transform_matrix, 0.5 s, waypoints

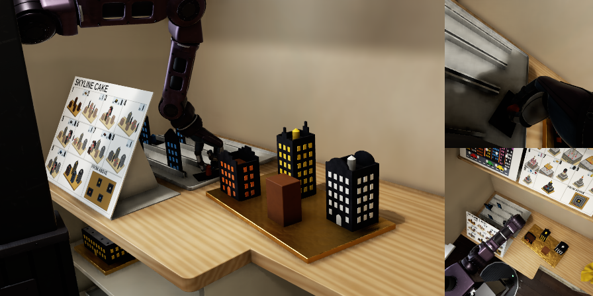R 163 -552 31, 1 9 -100, -13 -99 -9, 12, tips 12 24 105, 20 48 106, 5 49 105, -9 34 55, -18 33 50. Base. Camera -983 -36 486, 85 -42 -31, -46 -88 -8
matrix: 0.991 -0.133 0.011 0.163 -0.133 -0.987 0.089 -0.552 -0.001 -0.089 -0.996 0.031; gripper: 0.012; thumb: 0.012 0.024 0.105; index: 0.020 0.048 0.106; middle: 0.005 0.049 0.105; ring: -0.009 0.034 0.055; little: -0.018 0.033 0.050
base: 0.000 0.000 0.000

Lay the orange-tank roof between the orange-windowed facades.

matrix: 0.989 -0.146 0.012 0.163 -0.146 -0.986 0.085 -0.552 -0.001 -0.086 -0.996 0.048; gripper: 0.000; thumb: 0.013 0.028 0.104; index: 0.020 0.046 0.105; little: -0.018 0.033 0.049
